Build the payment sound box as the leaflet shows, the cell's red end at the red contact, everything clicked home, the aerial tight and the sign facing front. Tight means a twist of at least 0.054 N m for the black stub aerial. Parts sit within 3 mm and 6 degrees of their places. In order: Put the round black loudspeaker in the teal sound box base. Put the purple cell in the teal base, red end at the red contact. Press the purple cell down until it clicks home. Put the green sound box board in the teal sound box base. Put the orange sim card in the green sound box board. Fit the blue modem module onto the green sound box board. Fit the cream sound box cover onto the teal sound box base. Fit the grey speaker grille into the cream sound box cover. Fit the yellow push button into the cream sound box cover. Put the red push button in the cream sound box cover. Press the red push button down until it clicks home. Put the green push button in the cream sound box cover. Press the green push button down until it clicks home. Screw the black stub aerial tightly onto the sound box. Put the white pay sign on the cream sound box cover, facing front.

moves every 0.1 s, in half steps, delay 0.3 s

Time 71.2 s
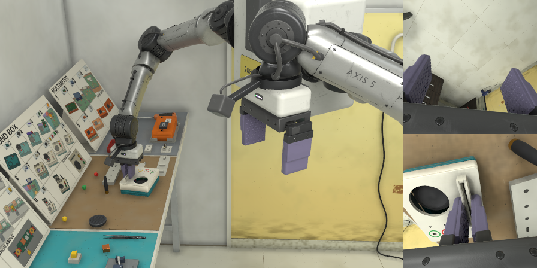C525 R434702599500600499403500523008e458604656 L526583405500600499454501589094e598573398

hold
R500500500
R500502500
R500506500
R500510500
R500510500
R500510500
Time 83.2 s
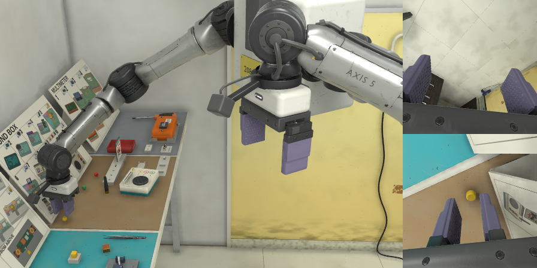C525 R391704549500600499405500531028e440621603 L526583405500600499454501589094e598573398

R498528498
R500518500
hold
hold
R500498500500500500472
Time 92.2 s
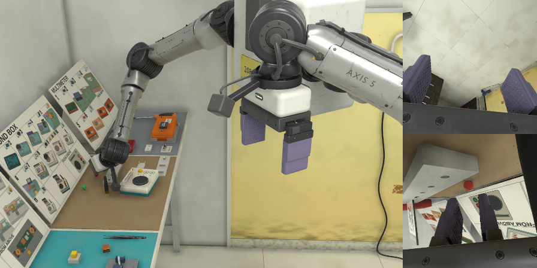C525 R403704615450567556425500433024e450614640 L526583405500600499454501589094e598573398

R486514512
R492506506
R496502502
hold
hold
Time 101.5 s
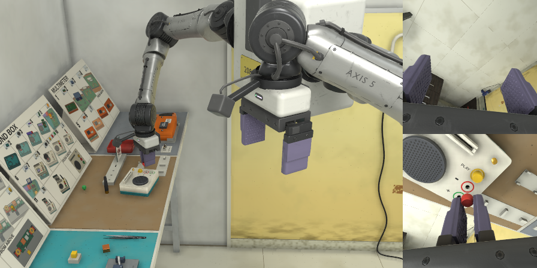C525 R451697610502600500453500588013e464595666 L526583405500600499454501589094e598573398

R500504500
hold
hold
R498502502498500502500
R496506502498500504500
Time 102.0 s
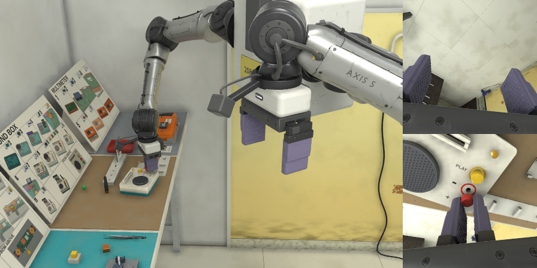C525 R452701609502600501459500591013e464597665 L526583405500600499454501589094e598573398

R494508502498500504500
R494506498
R494506498
R496506498
hold
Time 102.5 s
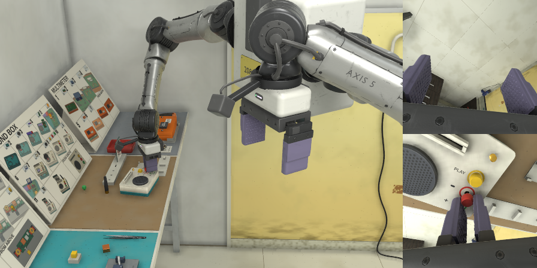C525 R451702609499600499459500591013e464598665 L526583405500600499454501589094e598573398

R500502500
hold
hold
R500502500500500500494
R500502500500500500508
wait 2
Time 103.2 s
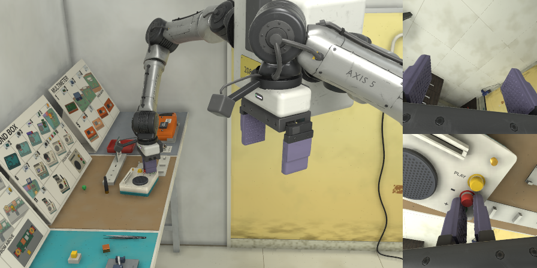C525 R451703609499600499459500591013e464598664 L526583405500600499454501589094e598573398

hold
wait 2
R500498500
R500490500
R500482500
R498482500
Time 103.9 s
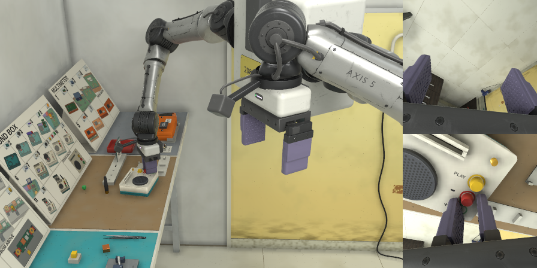C525 R451703609499600499459500591021e464598664 L526583405500600499454501589094e598573398

R496488498500500502479
R496494496
R496496496500500500500
R496498498
hold
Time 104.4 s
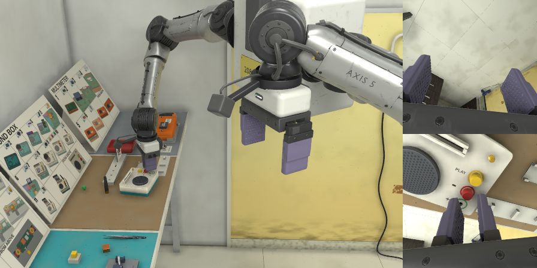C525 R450700609499600499459500591021e464596665 L526583405500600499454501589094e598573398

R500504500
R500508502
R500510502
R500508500
R502508500
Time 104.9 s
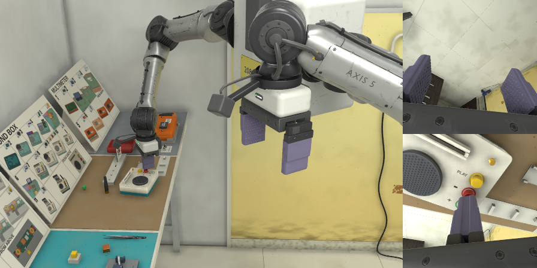C525 R450700609499600499459500591000e464597665 L526583405500600499454501589094e598573398

hold
R502508500
hold
R500508500
R500506500
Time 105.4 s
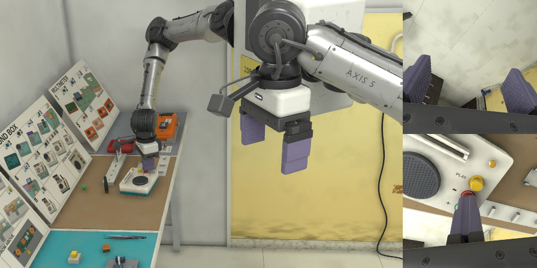C525 R450701609499600499459500591000e464597665 L526583405500600499454501589094e598573398

R500500500
R498494498
R484482496
R466472493500500500528
R434480483500498500500e480498482
R408496474e467512467
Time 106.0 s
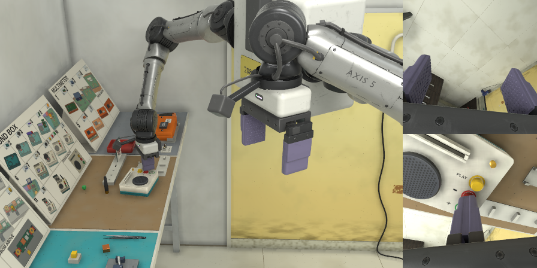C525 R449700609499600499459500591000e464597665 L526583405500600499454501589094e598573398

R389504468500496500500
R389502468
R390502472
R390502472500498502500
R392504474500496502500
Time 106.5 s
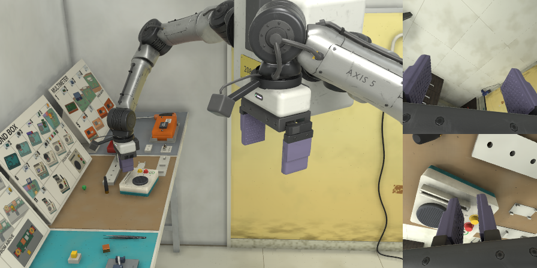C525 R426698603499600499457500590028e457600657 L526583405500600499454501589094e598573398

R398508476
R426524483500498500500
R458536491e481524456
R486530498
hold
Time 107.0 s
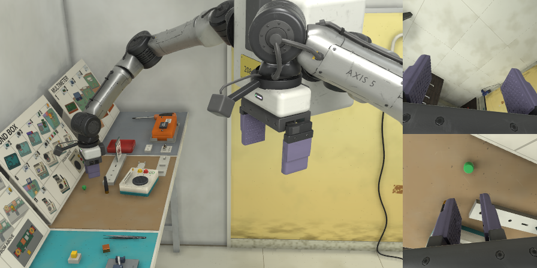C525 R399701596499600499455501589028e448607643 L526583405500600499454501589094e598573398

hold
hold
hold
hold
R498514500
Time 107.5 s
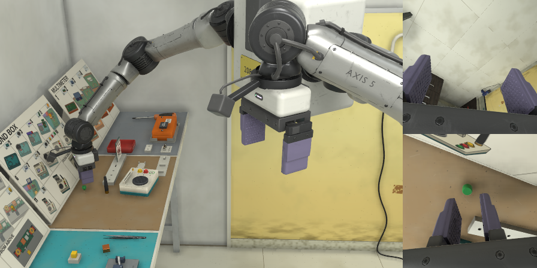C525 R398704596499600499455500589028e447609640 L526583405500600499454501589094e598573398

R498528498
R500534498
R500526500
R498514500
hold
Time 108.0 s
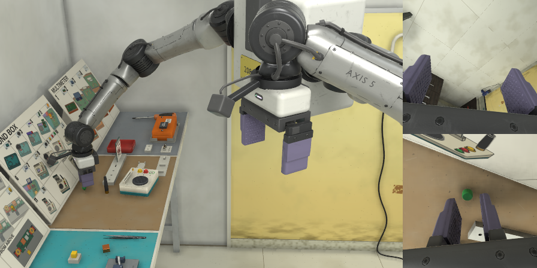C525 R398709596499600499455500589028e447612637 L526583405500600499454501589094e598573398

R500502500
R500500500500500500472
R500500500
hold
hold
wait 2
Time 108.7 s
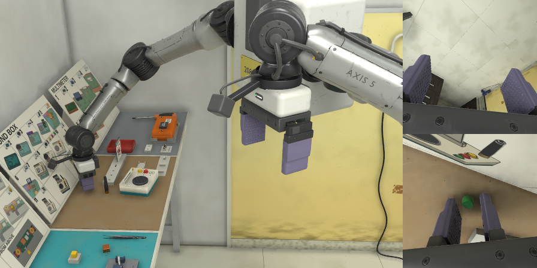C525 R398710596499600499455500589028e447613636 L526583405500600499454501589094e598573398

hold
hold
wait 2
R508476504
R522454506500502500500
R556450515500506500500
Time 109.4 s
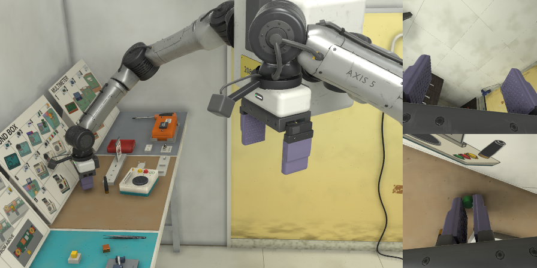C525 R398710596499600499455500589012e447613636 L526583405500600499454501589094e598573398

R592464518500508500500
R616474522500508500500
R620478522500510498500
R616478522500510498500e535462555
R616480522500510498500
